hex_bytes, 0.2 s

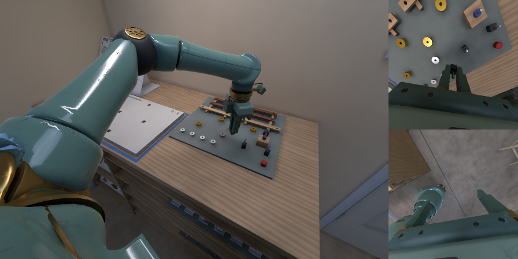R 535 211 -202, 0 100 0, 73 0 -69, 110. L 144 365 455, 1 100 1, 20 0 -98, 15. Base. Camera 1309, 0 63 77, 100 0 0

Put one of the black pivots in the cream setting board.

8008008008008008000006396D87887F07E9933FFF800800800
